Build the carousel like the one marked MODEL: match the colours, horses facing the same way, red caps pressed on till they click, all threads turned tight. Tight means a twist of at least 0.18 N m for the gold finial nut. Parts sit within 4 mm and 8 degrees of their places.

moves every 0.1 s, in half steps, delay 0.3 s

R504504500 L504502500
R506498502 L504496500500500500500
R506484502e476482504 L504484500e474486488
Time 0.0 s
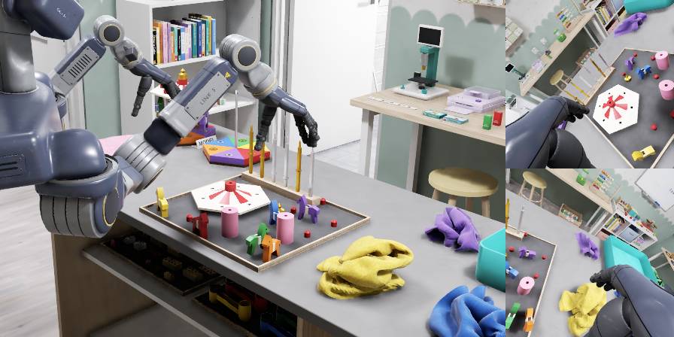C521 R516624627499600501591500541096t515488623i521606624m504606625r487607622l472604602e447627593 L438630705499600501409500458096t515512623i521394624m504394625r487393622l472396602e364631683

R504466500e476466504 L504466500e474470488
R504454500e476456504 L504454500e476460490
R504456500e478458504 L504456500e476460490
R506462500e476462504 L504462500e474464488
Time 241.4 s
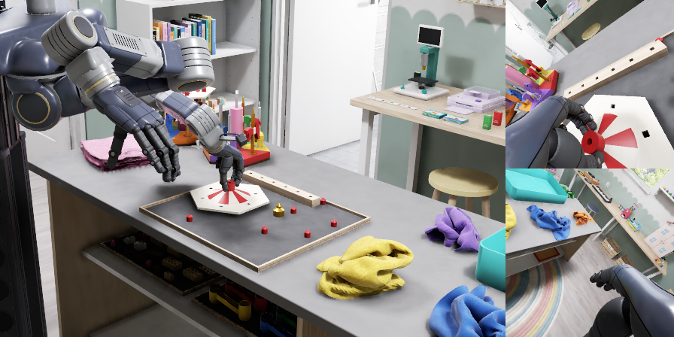C521 R453605537502600500593498463096t515488623i521606624m504606625r487607622l472604602e473579601 L485687722500600500449500414029t515476624i523431625m506433625r490460566l478461559e435635764

Li500504500
Li500504500
Lt500497500i500501500m500501500
L504500498t501489498i499503499m500505499r500500498l500500499
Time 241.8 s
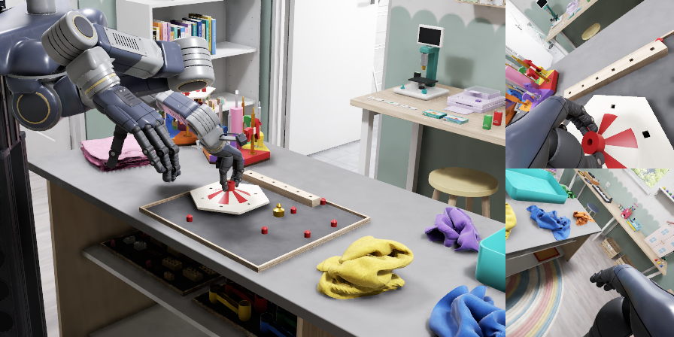C521 R453605537502600500593498463096t515488623i521606624m504606625r487607622l472604602e473579601 L485687722500600500449500414028t515478624i523436625m506434625r490460566l478461559e435635764

L504496498t501485497i499504498m500506498r500500497l501500497
L504492500t501487497i499506498e488488514
L504486500t501486496i499508497m500508497r500500497e488486516
L504482500t501483495i499510497m500509496r500500497l501499498e488490514
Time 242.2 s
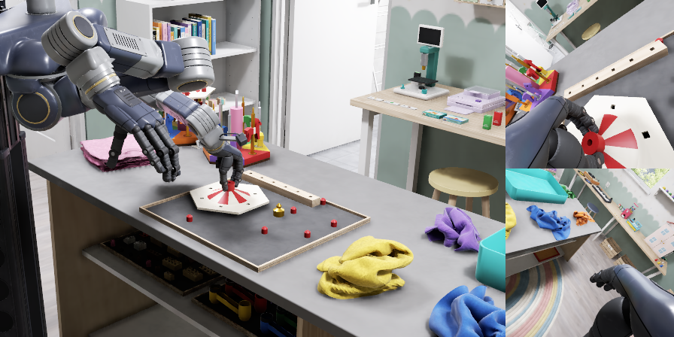C521 R453605537502600500593498463096t515488623i521606624m504606625r487607622l472604602e473579601 L485686722500600500449500414025t515476624i523438625m506434625r490460565l478461559e435635764

L504476500t501480495i499511497m500511496l501499498e488490514
L504476500t501478493i498512496m499512495r500500497l500500498e488490514
L504478500t502475492i498513496m499513495l500500498e488492512
L504486498t503473491i498513495r500499497l500500498e488494512
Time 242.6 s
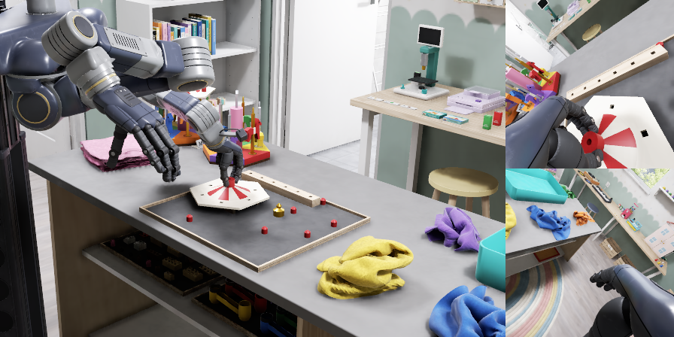C521 R453605537502600500593498463096t515488623i521606624m504606625r487607622l472604602e473579601 L485683722500600500449500414022t515474624i523438625m506435625r490460562l479461556e436633765

Ll500499498e486496512
Lm500513494l500499498
Lr499499498
hold
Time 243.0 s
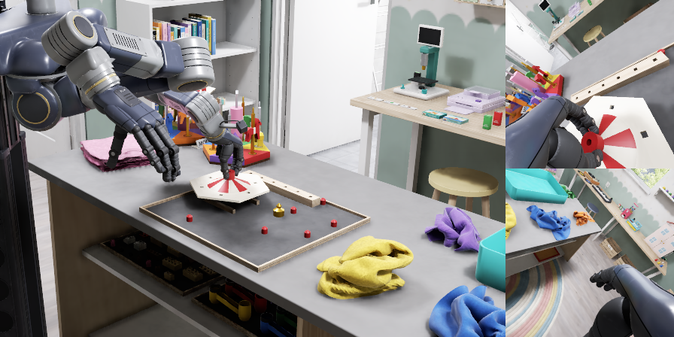C521 R453605537502600500593498463096t515488623i521606624m504606625r487607622l472604602e473579601 L485678722500600500449500414021t515473624i524440625m506435625r491460559l479460553e437632765

hold
Li497511496r500498499l500499499
L502504498
hold
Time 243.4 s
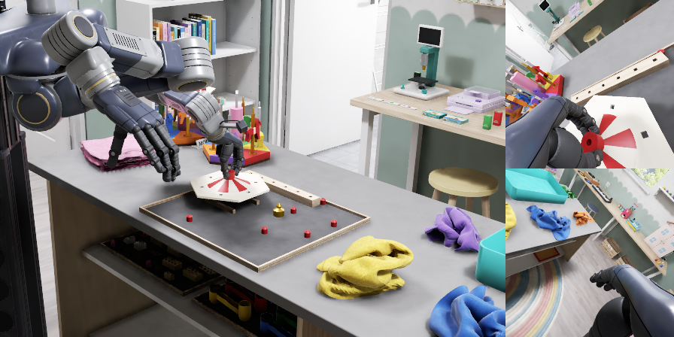C521 R453605537502600500593498463096t515488623i521606624m504606625r487607622l472604602e473579601 L485678722500600500449500414021t515473624i525440625m507435625r490458556l478459551e437632765

hold
L504480500
L504454502e500464520
L502432508e510424530
L498418516500500500500e504400538
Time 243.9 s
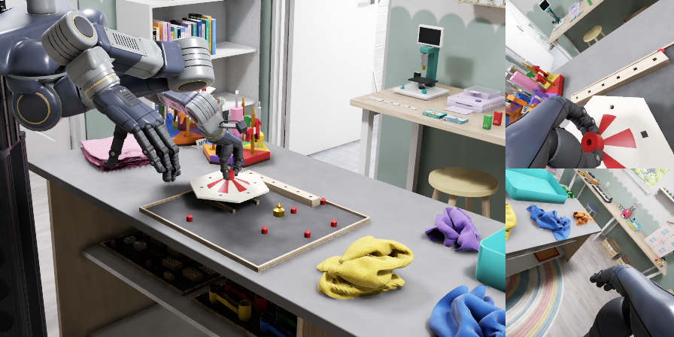C521 R453605537502600500593498463096t515488623i521606624m504606625r487607622l472604602e473579601 L485678722500600500449500414021t515473624i524440625m507435625r490457556l478458550e437632765

L492420540e471384550
L485430566e427374563
Re494480472 L481440580e395372557
L481448584e373394547
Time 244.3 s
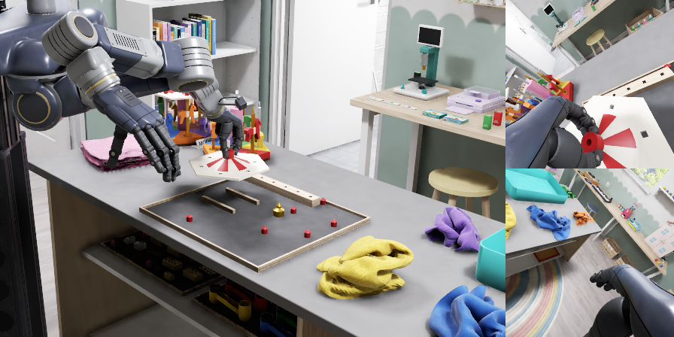C521 R453605537502600500593498463096t515488623i521606624m504606625r487607622l472604602e473579601 L484661725500600500449500414021t515473624i524440625m507435625r490457556l478458550e441618769

L481450586e362432532
L481448586e354460522
L483446586e352472512
L483448586e360490502
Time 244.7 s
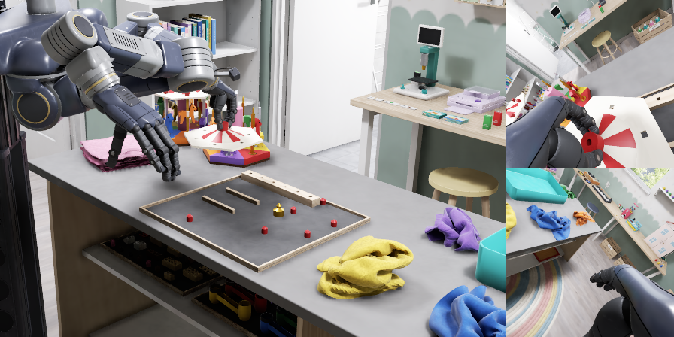C521 R453605537502600500593498463096t515488623i521606624m504606625r487607622l472604602e473579601 L479648743500600500449500414021t515473624i524440625m507435625r490457556l478458550e426593779

L481452588e366504495
L479460592e370506487
L479474598e374508481
L479488600e386526479
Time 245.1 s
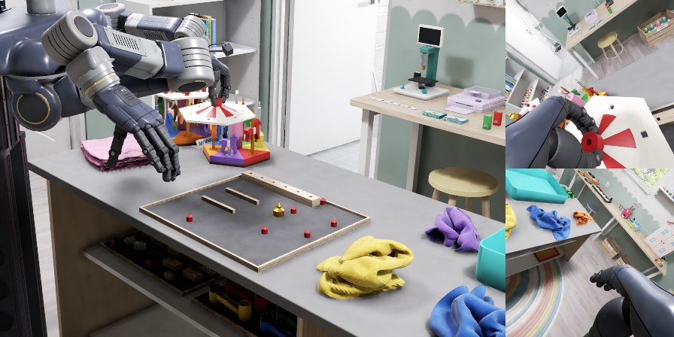C521 R453605537502600500593498463096t515488623i521606624m504606625r487607622l472604602e473579601 L474636763500600500449500414021t515473624i524440625m507435625r490457556l478458550e403588782

Re492478470 L479496596e414590483
L479500594e442632483
L479502598e456616478
L477502600e462582476
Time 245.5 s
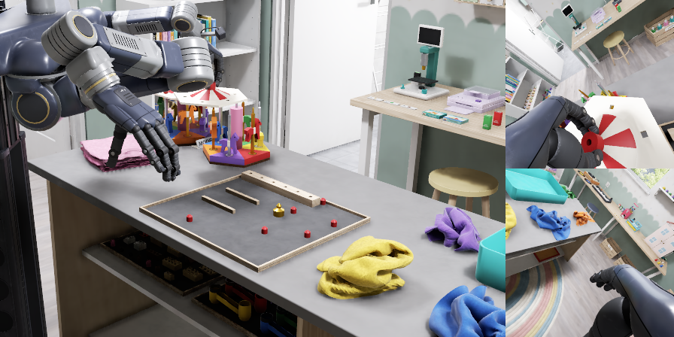C521 R453605537502600500593498463096t515488623i521606624m504606625r487607622l472604602e473579601 L468630784500600500449500414021t515473624i524440625m507435625r490457556l478458550e387590781

L475500600e468568476
L475502598e484558480
L477504594e496554482
L481508590502502500500e506548484
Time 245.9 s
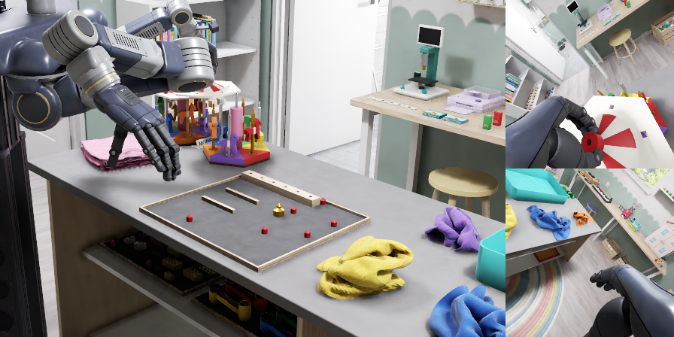C521 R453605537502600500593498463096t515488623i521606624m504606625r487607622l472604602e473579601 L462630807500600499449499414021t515473624i524440625m507435625r490457556l478458550e385613779

L487510572e504536486
L491510552e498524490
L498506528e488514492
L502502508
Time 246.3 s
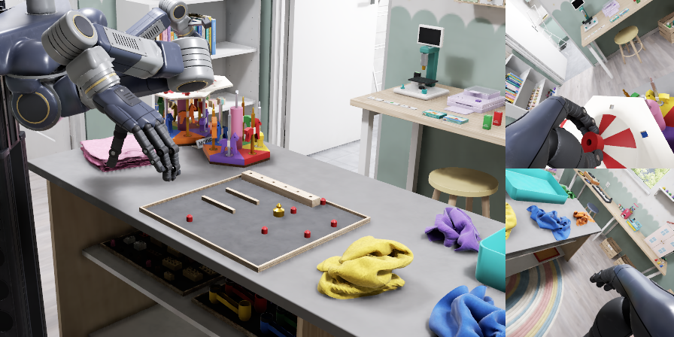C521 R453605537502600500593498463096t515488623i521606624m504606625r487607622l472604602e473579601 L456631827500600499449499414021t515473624i524440625m507435625r490457556l478458550e390624777

hold
hold
hold
hold
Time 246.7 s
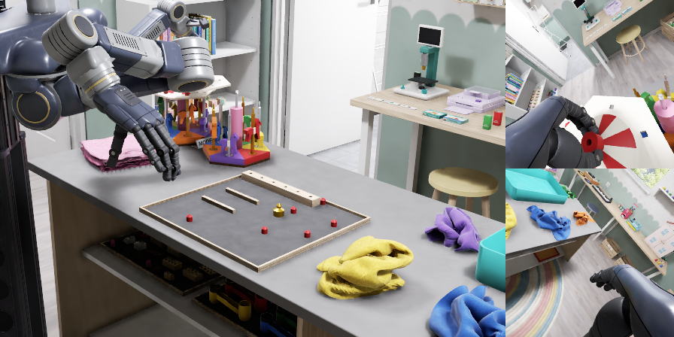C521 R453605537502600500593498463096t515488623i521606624m504606625r487607622l472604602e473579601 L455633833500600500449500414021t515473624i524440625m507435625r490457556l478458550e393627776

L504498498
L504496498
hold
hold
hold
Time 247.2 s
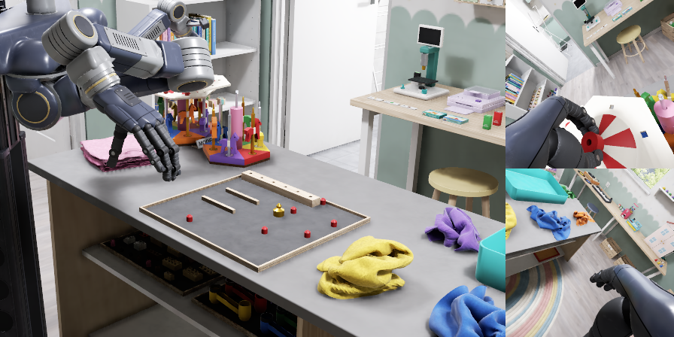C521 R453605537502600500593498463096t515488623i521606624m504606625r487607622l472604602e473579601 L455632833500600500449500414021t515473624i524440625m507435625r490457556l478458550e393627776

L520500492e494512494
L538500484t504473491m499514494e512518494
L558502479
L568502475
L578500469
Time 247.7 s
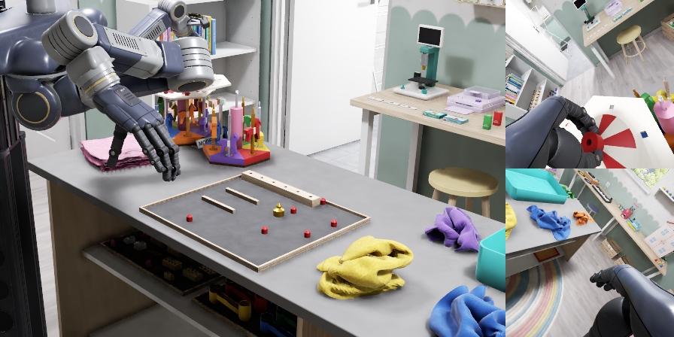C521 R453605537502600500593498463096t515488623i521606624m504606625r487607622l472604602e473579601 L456632832500600500449500414021t515473624i524440625m507435625r490457556l478458550e395627776

L582500467
L578500471
L568500475
L554500479e504492502
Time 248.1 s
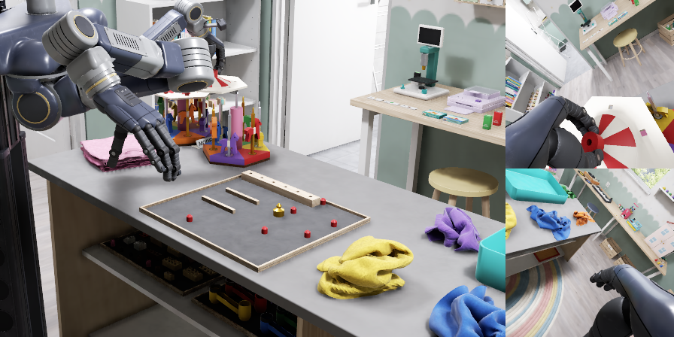C521 R453605537502600500593498463096t515488623i521606624m504606625r487607622l472604602e473579601 L471632827500600500449500414021t516473624i524440625m506436625r490457556l478458550e405627777

L540502484e494494504
L524500492
hold
hold
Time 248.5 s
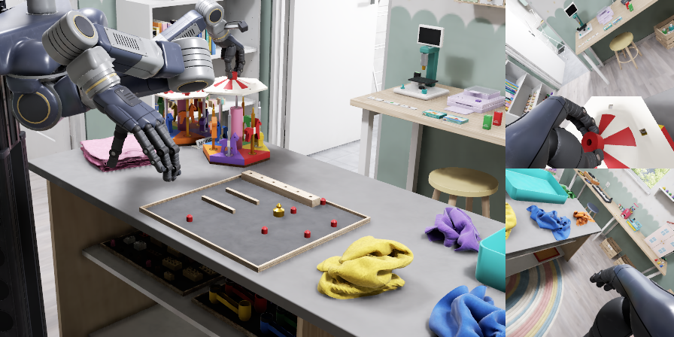C521 R453605537502600500593498463096t515488623i521606624m504606625r487607622l472604602e473579601 L485632821500600500449500414021t516473624i524440625m506436625r490457556l478458550e415625777

hold
hold
L504502500498506500500
L504502500498510500500
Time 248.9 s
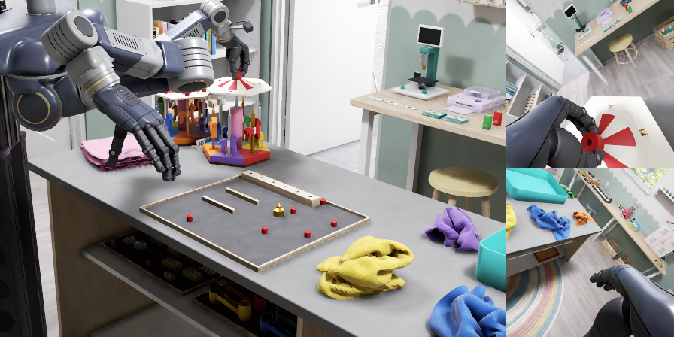C521 R453605537502600500593498463096t515488623i521606624m504606625r487607622l472604602e473579601 L488632820500600500449500414021t516473624i524440625m506436625r490457556l478458550e417624777

L504500500498506500500
hold
Lt502473491
hold
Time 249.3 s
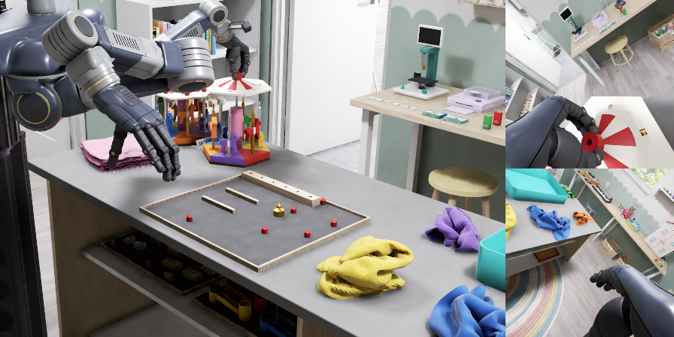C521 R453605537502600500593498463096t515488623i521606624m504606625r487607622l472604602e473579601 L488632820500600499445499416021t516473624i524440625m506436625r490457556l478458550e416624777

hold
L502508500
L502514500
L502516500
L504518500
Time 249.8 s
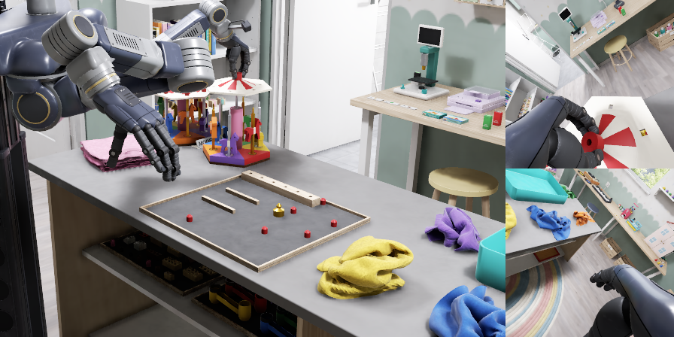C521 R453605537502600500593498463096t515488623i521606624m504606625r487607622l472604602e473580601 L488632820500600499445499417021t516473624i524440625m506436625r490457556l478458550e417624777

L504528500
L504538498
L504546498
L504552500
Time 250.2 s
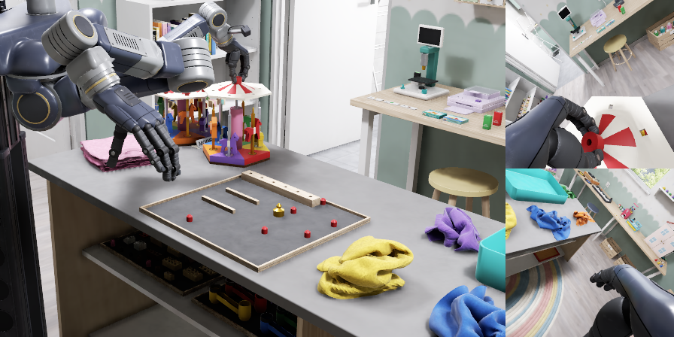C521 R453605537502600500593498463096t515488623i521606624m504606625r487607622l472604602e473580601 L488636820500600499445499417021t516473624i524440625m506436625r490457556l478458550e416626776

L504544500t501474490e460526492
L502530498
L502516498
hold
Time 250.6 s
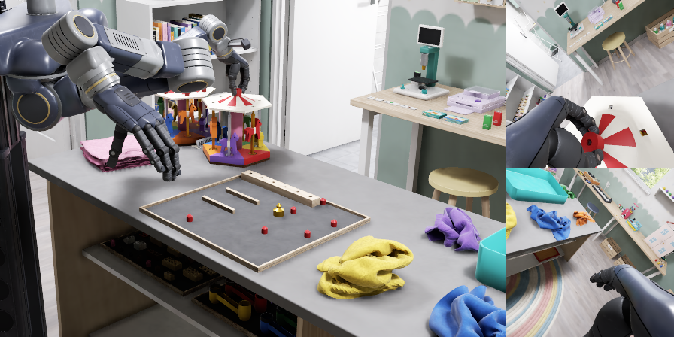C521 R453605537502600500593498463096t515488623i521606624m504606625r487607622l472604602e473580601 L488647820500600499445499417021t516473624i524440625m506436625r490457556l478458550e414632774

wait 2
Lt501486496i499506498m500507497
L504502500t500499500i500500501m500501500
Lt500501500i500498500m500499500
Lt500502500i500497500m500497500
L504502500t500502500i500497500m500497500
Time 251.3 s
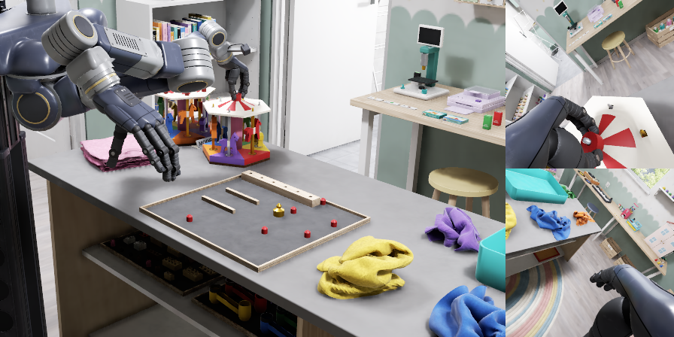C521 R453605537502600500593498463096t515488623i521606624m504606625r487607622l472604602e473579601 L488649820500600499445499417021t515474624i524440625m506435625r490457556l478458550e413634773

Lt500502500i500498500
hold
Lt501500500i500496500r500502502l500501502
Lt500499500r500501504l500501503
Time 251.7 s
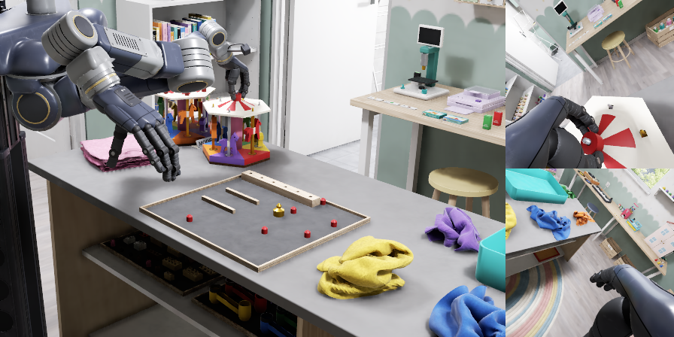C521 R453605537502600500593498463096t515488623i521606624m504606625r487607622l472604602e473580601 L488649820500600499445499417028t515477624i524436625m506432625r490457556l478458550e413634773

L504502502r500502507l501502506
Lt500499500i500498500l501501504
Lr500500504
Lt500499500r500500502l500500502
Lr500500502
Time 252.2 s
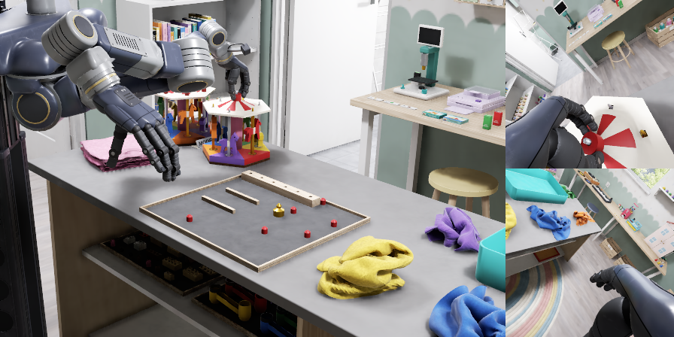C521 R453605537502600500593498463096t515488623i521606624m504606625r487607622l472604602e473579601 L488649820500600499445499417030t515477624i524432625m506431625r490458559l478460554e413634773

L504490496t500508500i500492500m500491500
L506468492r500500502l500500502
L512454476t500507500r500501501
L521454448500502500500r500501501
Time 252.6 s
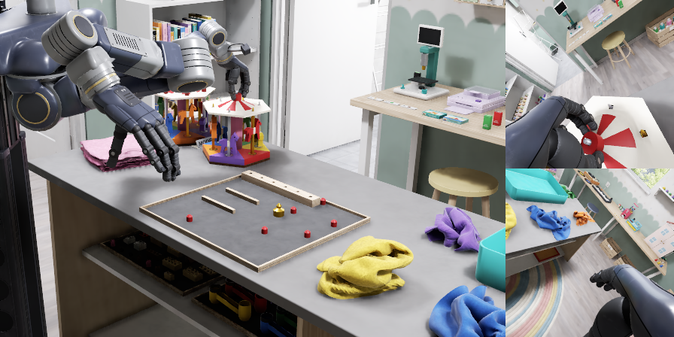C521 R453605537502600500593498463096t515488623i521606624m504606625r487607622l472604602e473579601 L488649820500600499445499417030t515476624i524431625m506431625r490459564l478460557e413634773

L531474424502502500500t500493500i500508500m500510500l501501501e490504500
L537510408502500500500t500494500i500511500m500512500e488522490
L537534402t500496500i500504500m500504500e490536482
L537540402500500498500t501491499i499503499m500501499r500500499l500500499e494538480
